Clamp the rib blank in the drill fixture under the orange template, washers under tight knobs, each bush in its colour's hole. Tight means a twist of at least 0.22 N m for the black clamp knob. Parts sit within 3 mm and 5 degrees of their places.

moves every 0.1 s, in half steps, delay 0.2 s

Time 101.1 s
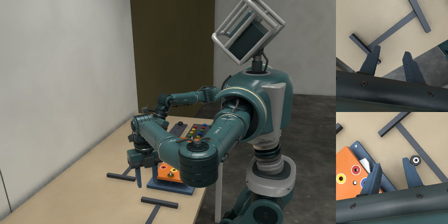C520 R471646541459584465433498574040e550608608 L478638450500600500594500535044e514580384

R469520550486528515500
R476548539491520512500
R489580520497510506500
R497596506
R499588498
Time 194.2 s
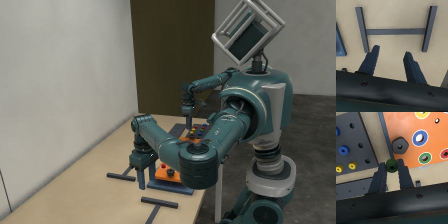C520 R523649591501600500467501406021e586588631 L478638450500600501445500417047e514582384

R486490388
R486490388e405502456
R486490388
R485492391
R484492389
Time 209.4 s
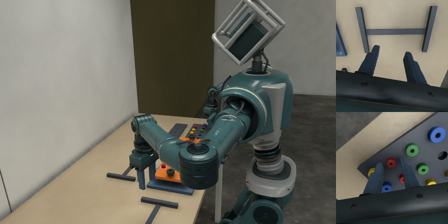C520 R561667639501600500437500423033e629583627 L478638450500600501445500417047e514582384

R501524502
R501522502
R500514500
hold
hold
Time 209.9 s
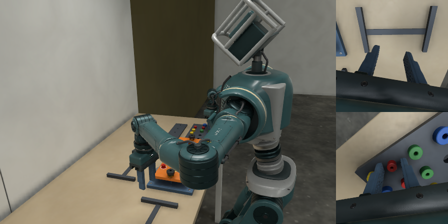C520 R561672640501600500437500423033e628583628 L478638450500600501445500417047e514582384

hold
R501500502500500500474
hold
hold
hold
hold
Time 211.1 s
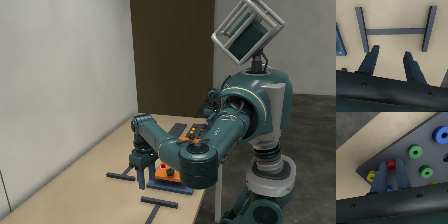C520 R561670640501600500437500423016e628583628 L478638450500600501445500417047e514582384

R486444460500496500500
R475452433500494500500
R468474412500492500500
R465492400499492498500
R463498397499490498500e454510520
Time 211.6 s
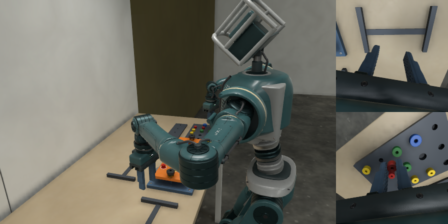C520 R558658630500600500438500421016e630582627 L478638450500600501445500417047e514582384

R463498397499490498500e440508521
R461496398500492500500
R461496398500492500500
R461496398498490501500
R462498399500490500500
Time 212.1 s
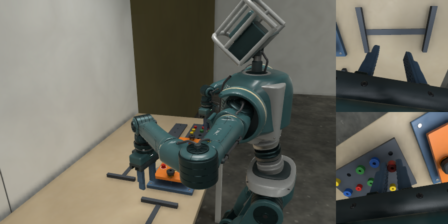C520 R548657603500600501445501417016e617584631 L478638450500600500445500417047e514582384

R462498399500492500500
R461496398500492500500
R461496398500490500500e383520485
R461496398500490500500e377516472
R462496399499492498500e380516461
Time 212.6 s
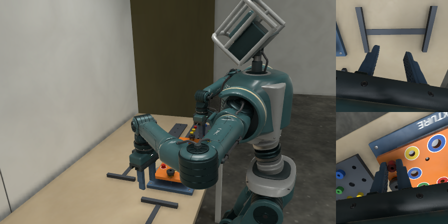C520 R538656576500600501452501412016e591590632 L478638450500600500445500417047e514582384

R461496398497492499500e385518449
R461498398498492501500e391520440
R461498398500490500500e394512432
R461496400500490500500e403512424
R460496399500490500500
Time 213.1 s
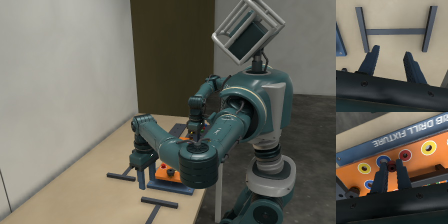C520 R528655549500600500459500409016e560595620 L478638450500600500445500417047e514581384

R461496398498492501500
R468506412498494501500
R477524440498494501500
R486528469 L500500500
R496516489
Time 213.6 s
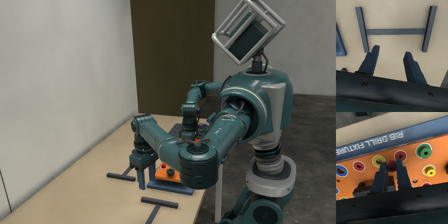C520 R519655524501600500466500406016e538597598 L478638450500600501445500417047e514581384

R498504497
hold
hold
R500502500
R500506500
R500510500
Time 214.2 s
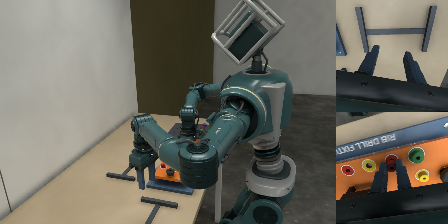C520 R518659521500600500467500406016e536600594 L478638450500600501445500417047e514581384

R500512500
R498516501
R498518501
R500512500
hold
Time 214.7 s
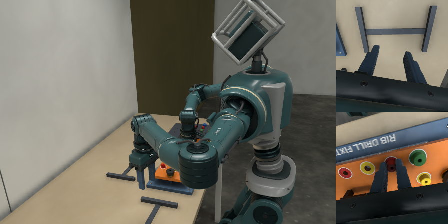C520 R517662521501600500467500406016e536601594 L478638450500600501445500417047e514581384

hold
R500502500500500500517
hold
hold
hold
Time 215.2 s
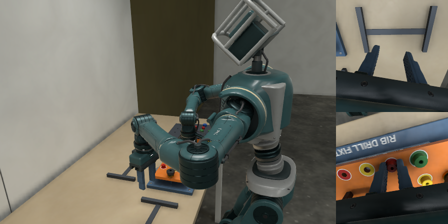C520 R517663521500600500467500406023e536602594 L478638450500600501445500417047e514581384

hold
hold
R500486500
R500464500
R505456520
R514464556500502500500
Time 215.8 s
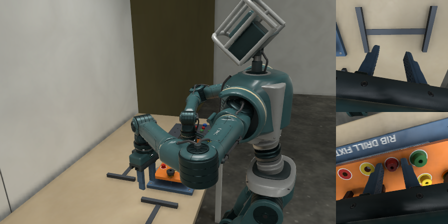C520 R517661521500600500467500406033e536601594 L478638450500600501445500417047e514582384

R523478588500504500500
R528490604500506500500
R530498607500506500500
R530500607
R529498610502504499500
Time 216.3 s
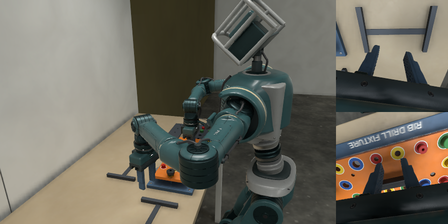C520 R522654540500600499464499407033e546596608 L478638450500600501445500417047e514582384

R529498610502506499500
R528498608500506500500
R528500608500506500500
R528500608
R528498608500504500500
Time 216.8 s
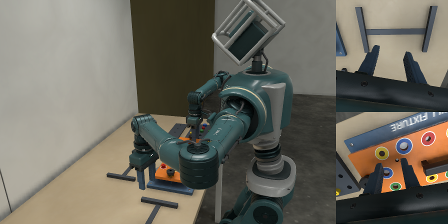C520 R529654569500600499460499408033e573591627 L478638450500600501445501417047e514582383

R528498608500506500500
R526498609500506500500
R526500609502506499500
R526500609
R526498609500504500500
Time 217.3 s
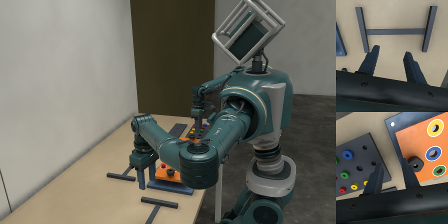C520 R537654598500600499456499410033e600587632 L478638450500600501445500417047e514582383

R526498609500506500500
R526512605501506502500
R524536593501504502500
R517556569500504500500
R508568537
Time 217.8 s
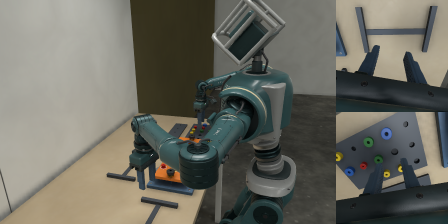C520 R544655626500600499452499412033e616584631 L478638450500600501445500417047e514582383

R502556511
R500528500
hold
R500500500
hold
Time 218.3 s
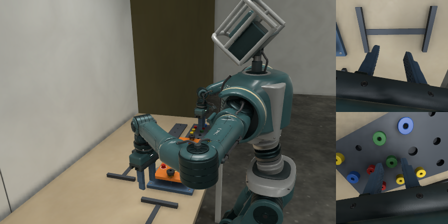C520 R545667633500600499451500413033e616586631 L478638450500600501445500417047e514581384

R500506500
R500516500e497496502
R500522500
R499524503
R501520502
R500510500
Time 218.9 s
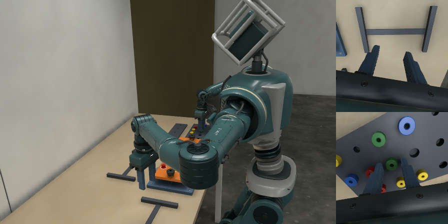C520 R545671633500600500451500413033e615586631 L478638450500600501445500417047e514582384

hold
hold
R500500500
R500500500500500500476
hold
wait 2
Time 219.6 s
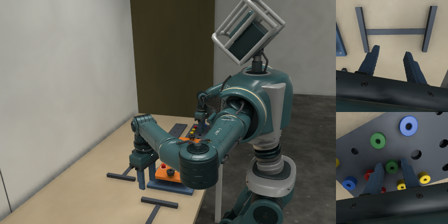C520 R545673633500600500451500413032e614587631 L478638450500600501445500417047e514582384

hold
hold
R500494500
R500484500
R500470500
R502458499
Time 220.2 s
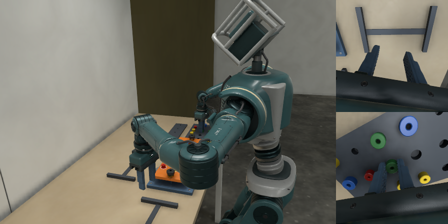C520 R545672633500600500451500413021e615587631 L478638450500600501445500417047e514582384

R500438496
R494416490
R484418468500498500500
R469440439502496499500
R457468418501494497500
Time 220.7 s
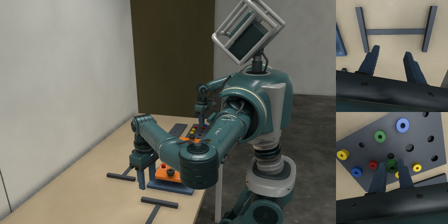C520 R545659632500600500451500413021e618584631 L478638450500600501445500417047e514582384

R451488411499494498500
R450498406500494500500e429504509
R449500405500494500500e423500507
R450500406500494500500e415506501
R450500406e412512496
